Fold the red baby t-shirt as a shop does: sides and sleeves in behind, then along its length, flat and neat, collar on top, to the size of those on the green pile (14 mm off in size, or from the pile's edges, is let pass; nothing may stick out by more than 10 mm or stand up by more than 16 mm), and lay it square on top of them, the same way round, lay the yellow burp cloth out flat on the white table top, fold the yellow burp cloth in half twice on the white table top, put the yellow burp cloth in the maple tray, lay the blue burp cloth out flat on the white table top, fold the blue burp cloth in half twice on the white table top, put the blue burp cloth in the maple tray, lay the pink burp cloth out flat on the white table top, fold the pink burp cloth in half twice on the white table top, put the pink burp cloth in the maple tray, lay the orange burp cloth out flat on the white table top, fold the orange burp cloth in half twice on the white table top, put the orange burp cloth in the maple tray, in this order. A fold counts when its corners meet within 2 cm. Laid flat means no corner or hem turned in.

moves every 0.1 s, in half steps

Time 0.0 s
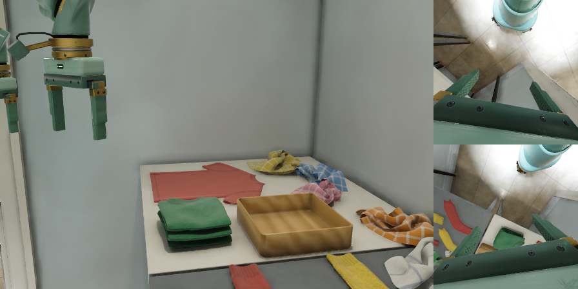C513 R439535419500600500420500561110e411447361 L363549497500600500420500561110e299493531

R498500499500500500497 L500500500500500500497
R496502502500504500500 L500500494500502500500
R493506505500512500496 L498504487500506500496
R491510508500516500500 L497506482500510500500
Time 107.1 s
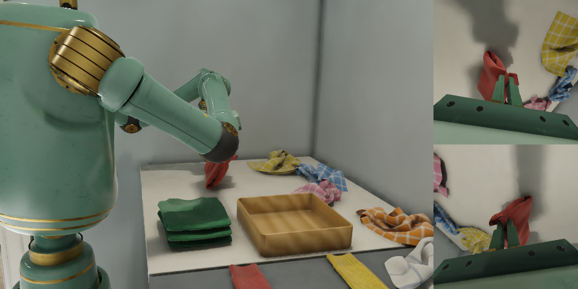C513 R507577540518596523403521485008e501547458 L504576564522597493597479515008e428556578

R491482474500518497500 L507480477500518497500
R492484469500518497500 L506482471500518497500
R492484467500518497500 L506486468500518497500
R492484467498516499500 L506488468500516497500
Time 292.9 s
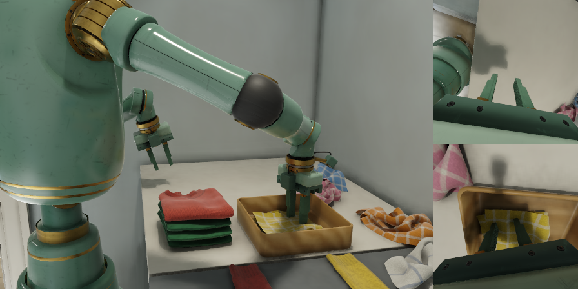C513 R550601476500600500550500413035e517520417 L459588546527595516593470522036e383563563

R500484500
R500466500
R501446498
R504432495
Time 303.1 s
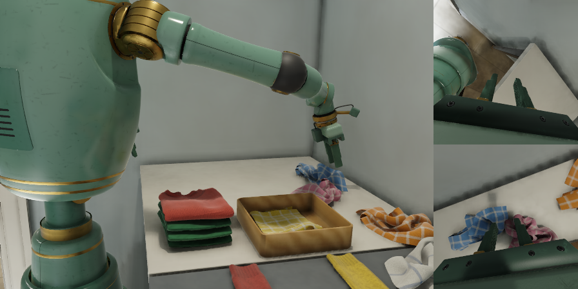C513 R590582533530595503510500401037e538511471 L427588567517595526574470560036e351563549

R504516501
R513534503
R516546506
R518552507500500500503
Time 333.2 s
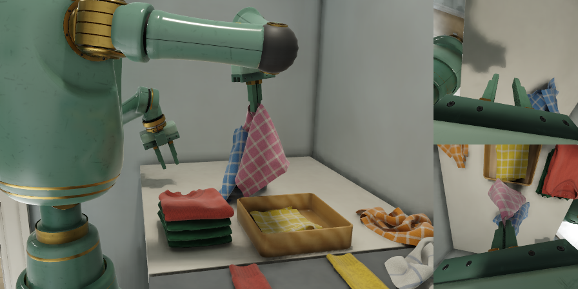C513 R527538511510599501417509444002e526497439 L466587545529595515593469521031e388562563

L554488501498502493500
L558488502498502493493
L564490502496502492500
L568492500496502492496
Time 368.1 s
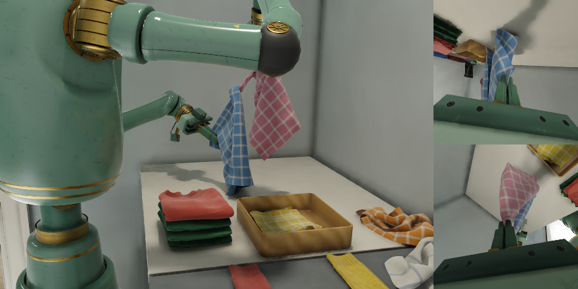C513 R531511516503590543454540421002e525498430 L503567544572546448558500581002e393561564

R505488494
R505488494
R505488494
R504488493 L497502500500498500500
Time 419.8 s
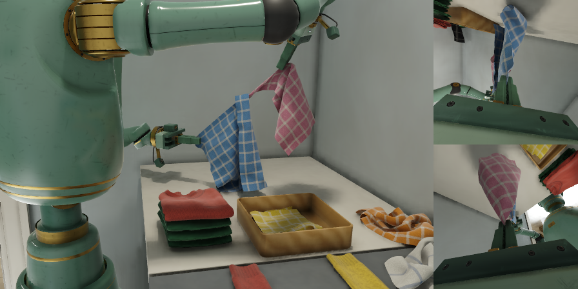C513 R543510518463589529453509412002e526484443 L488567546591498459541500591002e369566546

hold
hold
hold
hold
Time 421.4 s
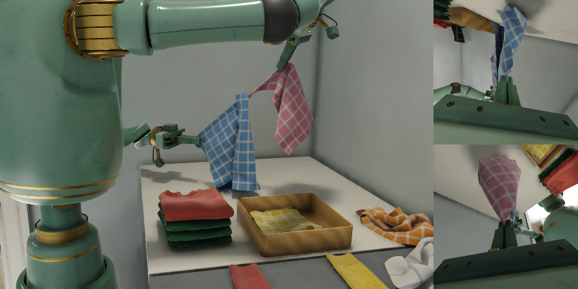C513 R542510518463589529453509412002e526484443 L488567546591498459541500591002e369566546

hold
hold
hold
hold
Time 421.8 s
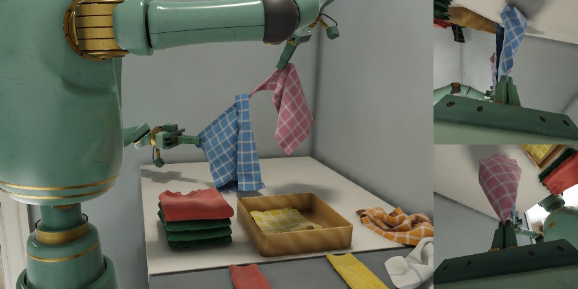C513 R542510518463589529453509412002e526484443 L488567546591498459541500591002e369566546

hold
hold
hold
hold
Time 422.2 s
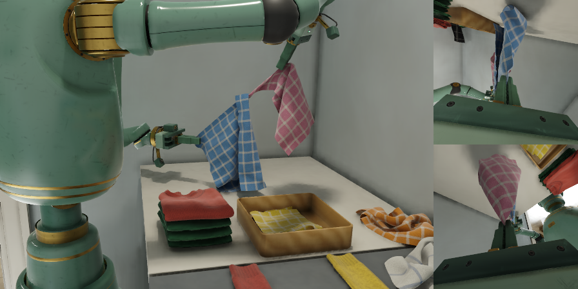C513 R542510518463589529453509412002e526484443 L488567546591498459541500591002e369566546

hold
hold
hold
hold
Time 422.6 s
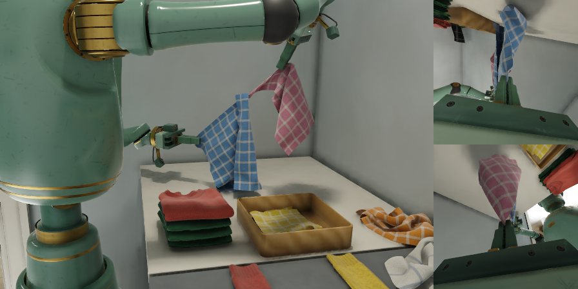C513 R542510518463589529453509412002e526484443 L488567546591498459541500591002e369566546

hold
R505490494500502497500 L490508505502500504500
R499490492500506494500 L494506508502498507500
R492492491501510490500 L495504509504498508500
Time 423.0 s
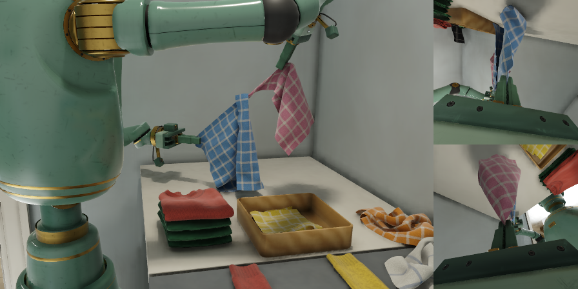C513 R542510517465589529452510413002e526484442 L489567546592499460540500592002e369566547

R486492488502512488500 L495502509504498508500
R483492489502512488500 L498500509504498508500
R482492490501514490500 L499500510505498510500
R481492489501516490500 L499500510504496511500
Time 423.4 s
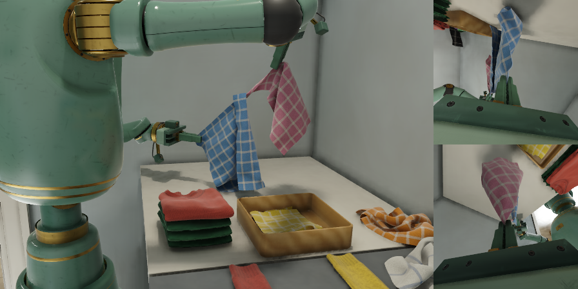C513 R538510516475591533445515418002e526484435 L489566548592505461539500592002e369566550

R475494489502514488500 L502498510504496511500
R472494490503516487500 L504498508504498511500
R474496491503518487500 L502498510504498511500
R474498491503518487500 L504498511505496512500
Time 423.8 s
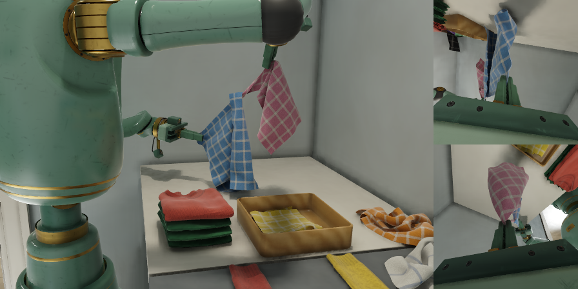C513 R533509514486592536438521424002e525484427 L490566549592513463538500593002e370565553

R471500491502518486500 L505498510505496512500
R471500488502518486500 L507496511505496510500
R468500489502518488500 L505496512505496510500
R466502487502520488500 L505500512504496508500
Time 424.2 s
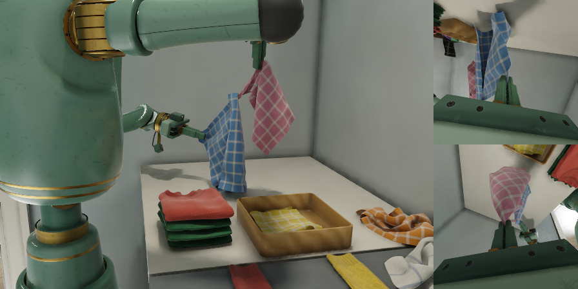C513 R526510512503592539430530435002e524483422 L492565552591522466535500594002e372565555

R462502486503520490500 L508500512502496507500
R459504484503520490500 L508498512502496507500
R459506484502520491500 L505498512502496507500
R460504485502522491500 L507500514502498507500
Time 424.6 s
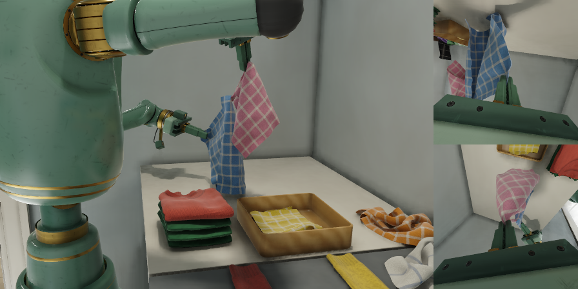C513 R519511509515591540424536446002e523481419 L493565555591527469532500595002e374565556

R466504487503522490500 L508500515502498507500
R475504489503520490500 L508500515502496507500
R485508493498514493500 L510498513503496505500
R497510497495508496500 L512498513503496505500
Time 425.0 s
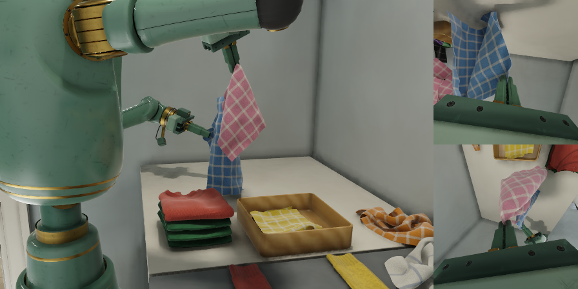C513 R512512506528588538419543460002e523478420 L495565558590532471530500595002e377564558

R512512502494500498500 L514502514500498506500
R522514505494496498500 L515504513500498506500
R529516506493494499500 L518508513503498505500
R536518507491494498500 L518510513503498505500
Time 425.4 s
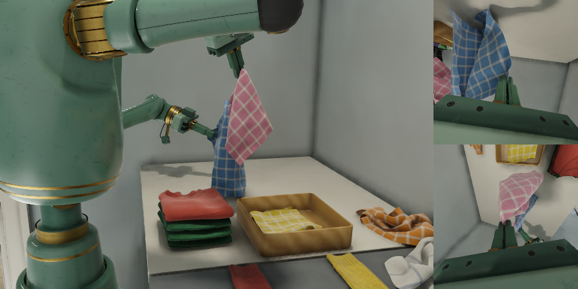C513 R516516507529590533420542456002e524480422 L499566561589537473529500596002e382564560

R543522511491494498500 L518510515500498506500
R547526513493496499500 L520512517500498506500
R551526514493496499500 L520514517503498505500e524498499
R552526513493494499500 L520514517503496505500
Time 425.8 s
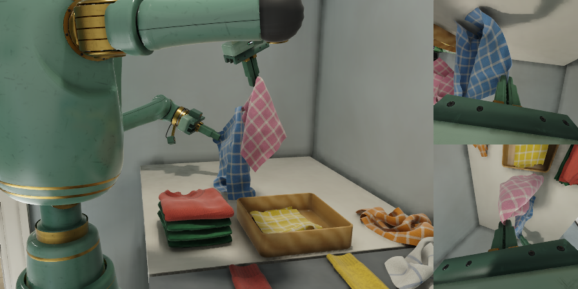C513 R525521510528591529422539451002e525484424 L503569564588540474528500596002e387563561

R554528514494494498500 L518514515500496506500
R552528515493494496500 L518514513502498504500
R552530515493494496500 L518516513502498504500
R551530514494494498500 L518516513502498507500
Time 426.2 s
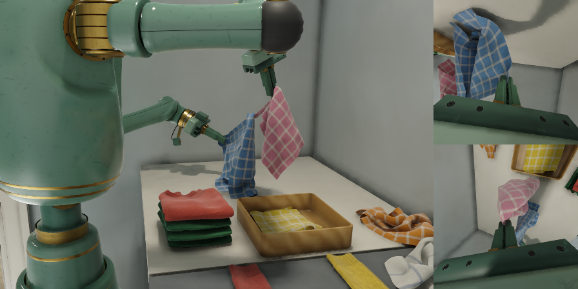C513 R539528513527593524425537444002e526489428 L508573567587544476526500596002e392562562

R548526514494494498500 L518516510
R544524513494494498500 L518514507502498504500
R540524515495492496500 L516514509502496504500
R538522514497492495500 L516516509502496504500
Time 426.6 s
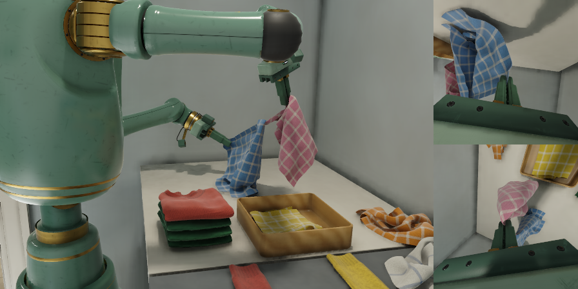C513 R548534516527594522428534440002e526492433 L512575569585547477526500597002e396560563

R537524515498492493500 L515516507
R537526515498492493500 L513516506500498503500
R534526516500492494500 L514514509502498504500
R532522514500492494500 L514514509502498504500
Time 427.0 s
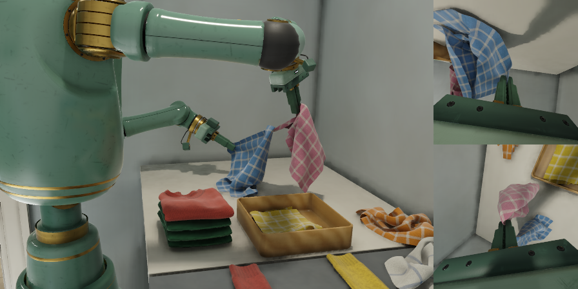C513 R557541520529593522434536434002e526496438 L516580571584549479524500597002e400559563

R532522511497492495500 L512516508500498503500
R532522511497492495500 L512516508500498503500
R531524513498492496500 L512516508500498503500
R528524513500492494500 L512516505502498504500
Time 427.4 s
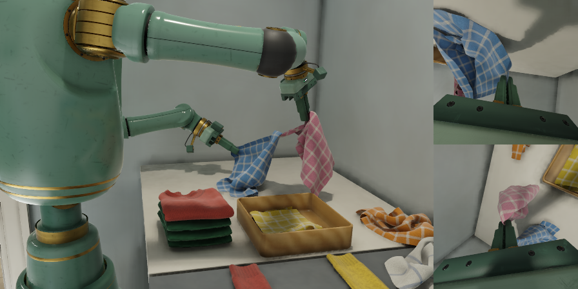C513 R563546522530593521439536430002e526500442 L519583572584551480523500597002e404558563

R528522513500494494500 L512514505
R528522513498494496500 L512514505502498501500
R525520513498494496500 L509516505500498503500
R525520513500494494500 L509514505500498503500
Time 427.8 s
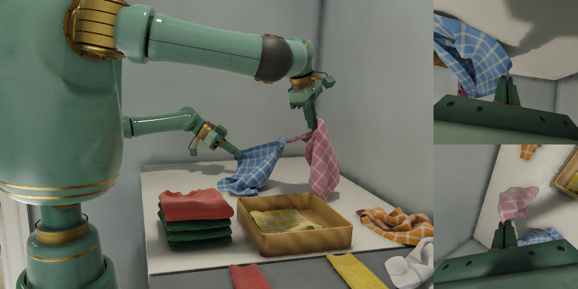C513 R570552526531593522444536426002e525503447 L522587574583553481522500597002e407556563

R525518511500494494500 L507512504502498501500
R522518511498494496500 L507514504502498501500
R519516511498494496500 L507514504500498503500
R518516510498496496500 L506512502500498503500
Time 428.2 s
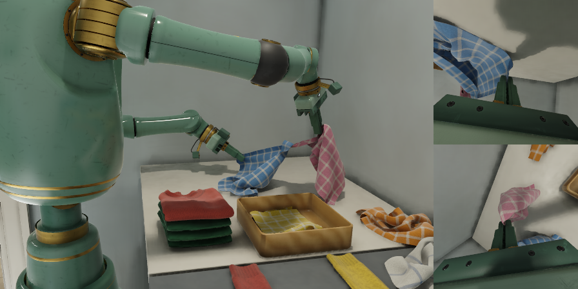C513 R575557529532592522448537423002e524505452 L524590574582554482521500598002e410555563

R518514510498496496500 L506510500
R516512506498496496500 L504508501502498501500
R509506502 L502504501
hold
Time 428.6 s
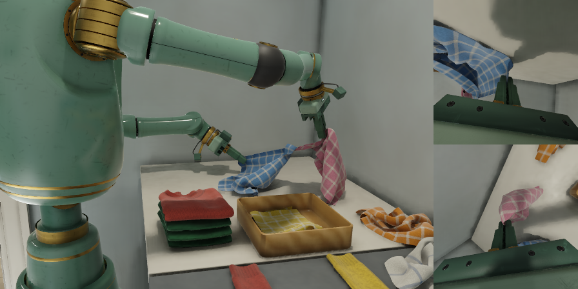C513 R578560530533592522451537421002e523506456 L525592575582555483520500598002e411554563

hold
hold
hold
hold
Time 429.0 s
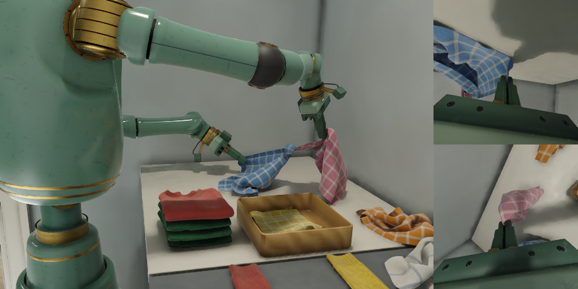C513 R578560530533592522451537421002e523506456 L525592575582555483520500598002e411554563

hold
hold
hold
hold
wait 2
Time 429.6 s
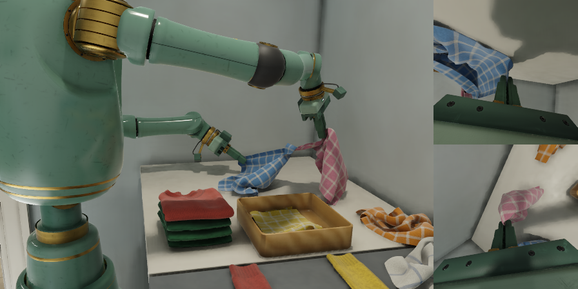C513 R578560530533592522451537421002e523506456 L525592575582555483520500598002e411554563

R500502500
R502514504500498497500 L500502500
R505526510501494496500 L501504498
R506538515502492494500 L501504498
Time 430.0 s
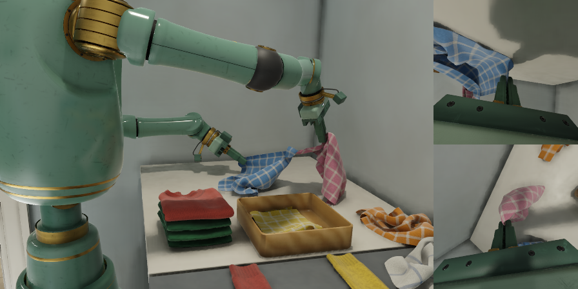C513 R579564532534591524454538420002e523508457 L526593574582555483520500598002e412554562

R504544517502490494500 L501504498500500500500
R504548517502490491500 L501506498
R503550518502490491500 L503506500
R499556520502488491500 L503506500
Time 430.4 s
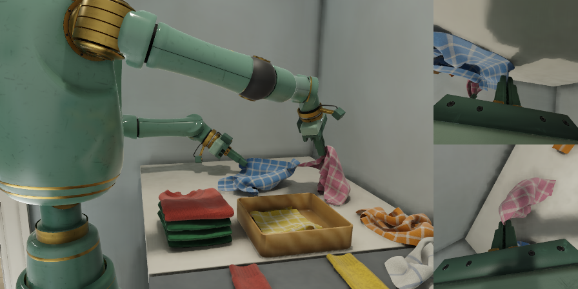C513 R580575536537589527462541417002e520513461 L526595574582555483520500598002e413554562

R496558520502486491500 L503506500498500499500
R492558522501486490500 L504506498
R492554522498488490500 L504504498
R492550519498488490500 L501506498
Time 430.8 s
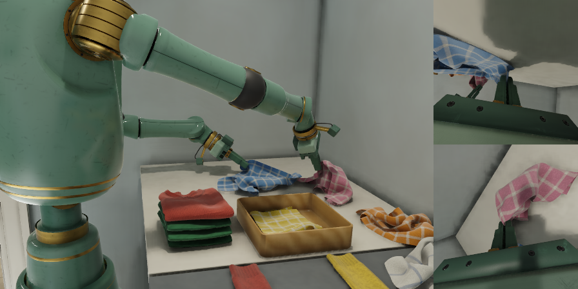C513 R579588540540587530473543414002e515519468 L527596574582555483521500598002e414553562

R491546516499488492500 L501506498
R491540514498490493500 L501504498
R492532512498494496500 L501502498
R495518506500496497500 L500500500
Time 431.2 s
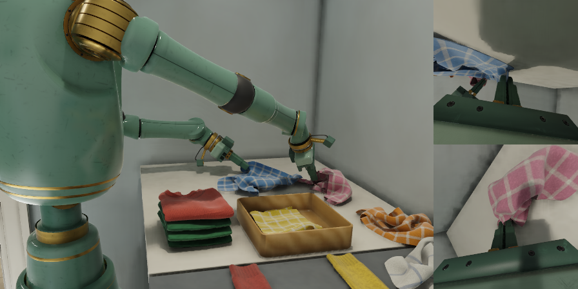C513 R577596543541585532480543412002e510522475 L527597574582555483521500598002e415553562

hold
hold
hold
hold
R499498502500500500515 L500500500501500498515
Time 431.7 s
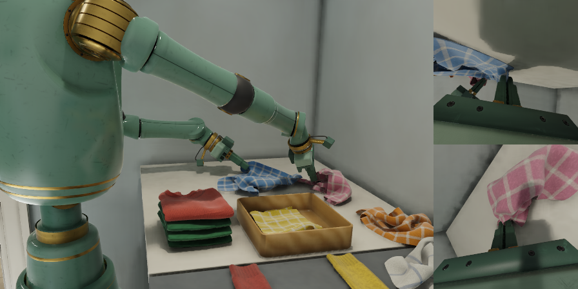C513 R577597543541585533481543412002e510523475 L527597574582555483521500598002e415553562

R499498502500500500510 L500500500501500498508
hold
R499498502500500500508 L498498499500500500507
hold
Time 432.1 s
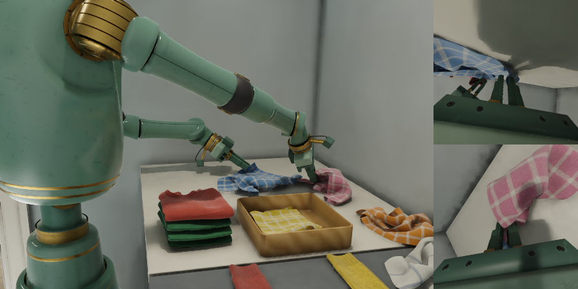C513 R577596543541585532481543412020e509523476 L528597574582554483521500598017e415553562

R498496499500500500509 L498498499500502500508
R498494499 L497498500
R498494499 L497496500
R496486499499502502500 L493494502505504504500
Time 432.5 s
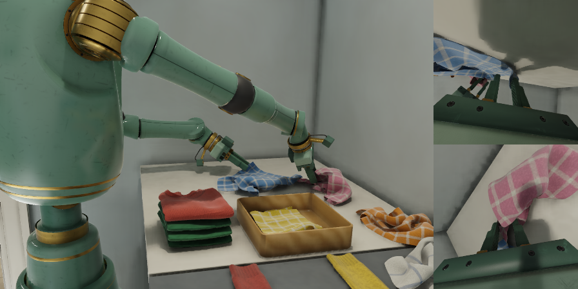C513 R577596543541585532481543412029e510523475 L527597574582554482521500598025e414553562

R494478495500504503500 L489490504509510508505
R488464492502506504500e528482461 L479482506511512509500
R485452487500506506500 L469476505511514512500
R480442483500506506500 L463474503511516512500
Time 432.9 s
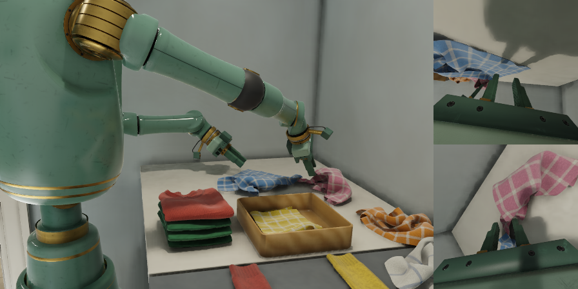C513 R575588542540586531476542413029e515519467 L523593575576561480530494595030e412553566

R477442481499508507507 L463474503511514512500
R476450479501510508500 L467478498511512515500e487502512
R474458475501512511500 L470482493511512515500
R470464467500518513500 L471484488514508514500
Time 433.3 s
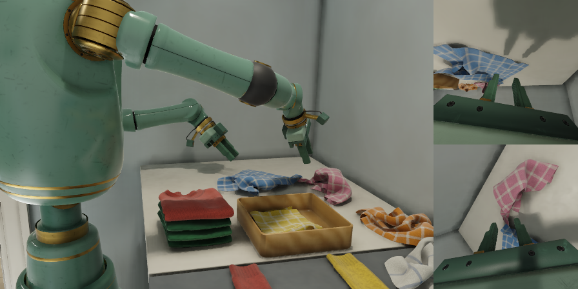C513 R570577537537588528467541415036e520515456 L515588575568570479540489591030e408553569

R467468462498522514500 L472486487514506514500
R462472455499522517500 L473488482513506516500
R459476447499522517500 L476488479513504516500
R457478440498522514500 L478490476511504515500
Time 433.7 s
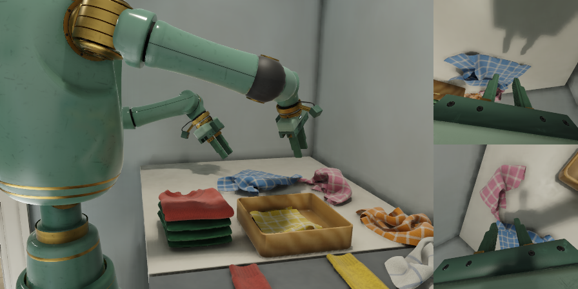C513 R562571527532592522449536422036e523512446 L509586572559580485545484588030e407553570

R455478436498520514500 L478492473511504515500
R456482434498520514500 L481490473511504512500
R458486435498520514500 L481490473511504512500
R456490437500518513500 L482492475508504512500
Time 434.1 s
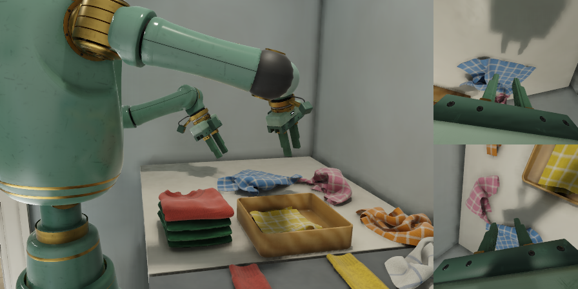C513 R552567513526595517435531431036e524509433 L505584566550586490549481585030e407554569

R457492443498514512500e497480448 L485494474508504512506
R460494445498512512500 L487498476508502509500
R466496453498512509500 L488500480506502508500
R479498472
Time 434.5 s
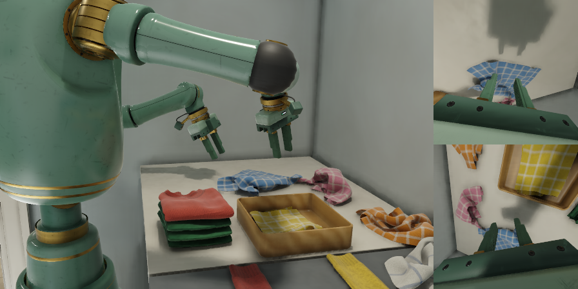C513 R544565501522597515426526438036e522506422 L502583561544590494552480583036e409554567

L497498497
L499500502500500500500
L500500500
L500498497
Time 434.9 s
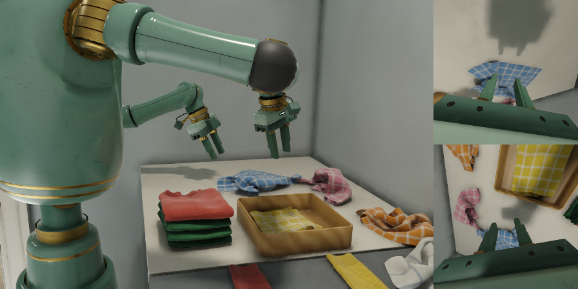C513 R543565500521597514425525438036e522505421 L502583561543590494552480583036e409554567

L496500489499492502500
L493502481497484503500
L494504474496480505500
L496504468495476506500
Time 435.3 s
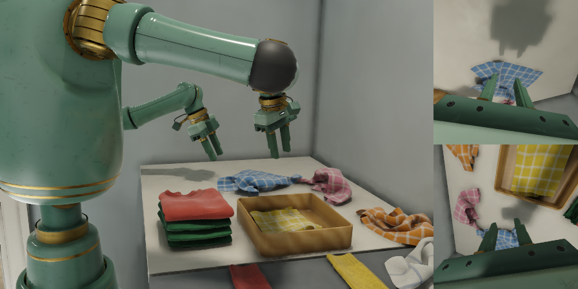C513 R543565500521597514425525438036e522505421 L501584557542591497544483588036e409555563

L497506463495472506500
L498508459493472505500
L501512456493470505500
L505514454495468506500
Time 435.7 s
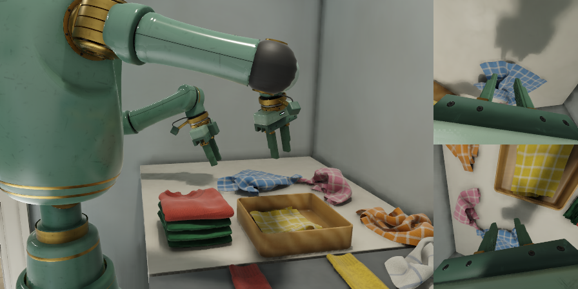C513 R543565500521597514425525438036e522505421 L501586548538593501524489596036e411557554

L510518454494470508500
L512524455492472506500
L515532455493472505500
L516536456493476505500e521490484
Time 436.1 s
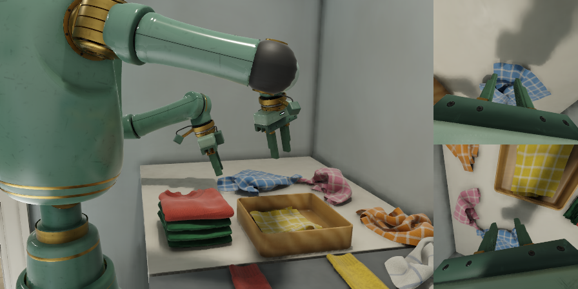C513 R543565500521597514425525438036e522505421 L503592538532595504502495600036e416556544

L515536463493480505500e521488497
L516534472495482503500e520488498
L510518485
L501504496
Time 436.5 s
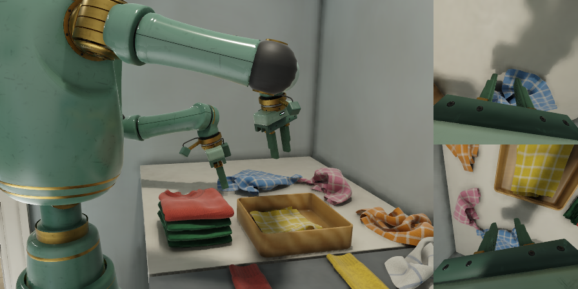C513 R543565500521597514425525438036e522505421 L507599532529596505489498599036e420554543

L498498499498500499500
hold
L499500502
L502506504
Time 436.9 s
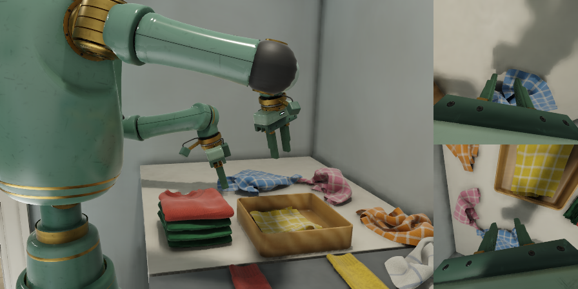C513 R543565500521597514425525438036e522505421 L506598532529596504489499599036e420554543

L503512505
L504516508
L505516510
L505514510498500499500
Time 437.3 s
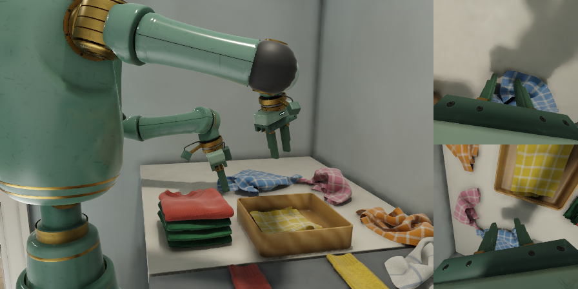C513 R543565500521597514425525438036e522505421 L508602533529596504489499599036e421553544

L505512507
L502512504
L499510502
L497506503
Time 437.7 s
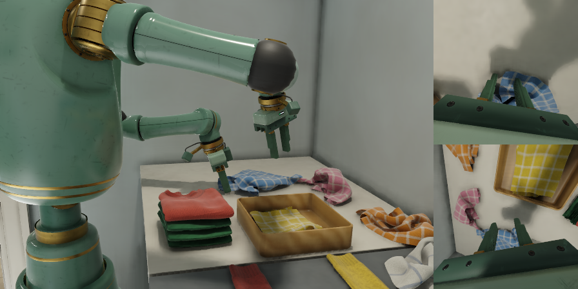C513 R543565500521597514425525438036e522505421 L508602534530595504489499599036e421553545

R500500500
hold
L497504500
hold
hold
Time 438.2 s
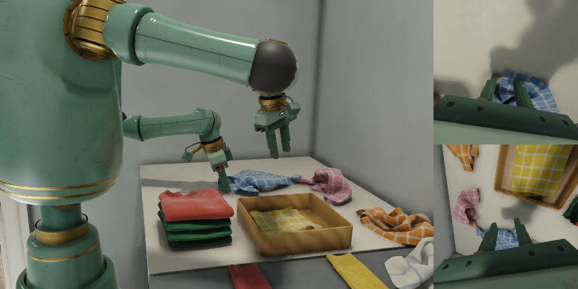C513 R543565500521597514425525438036e522505421 L508602534530595504489499599036e421553545

hold
L499506502499500502496
L497506503
L496504505500500500491
L496504505
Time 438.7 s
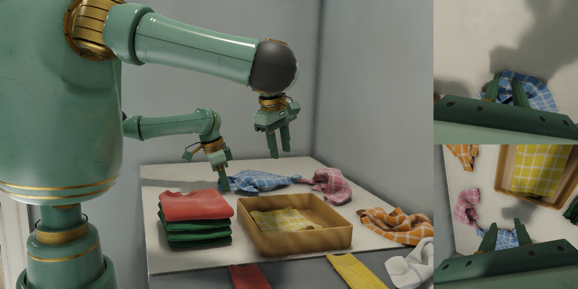C513 R543565500521597514425525438036e522505421 L508602535530595504489499599027e421553545

L498504506499500502496
L496506507
L498504506500500500495
L498504506
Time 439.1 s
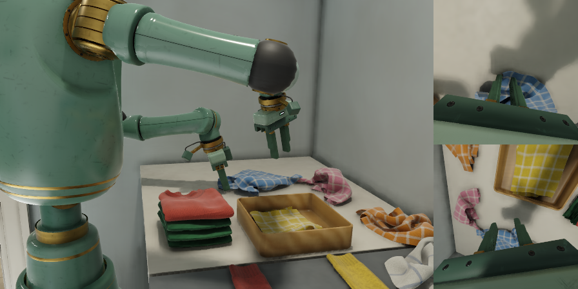C513 R543565500521597514425525438036e522505421 L508602536530595504489500599018e420553546

L496504505500500500496
L498506506
L498504506499500502496
L496504507
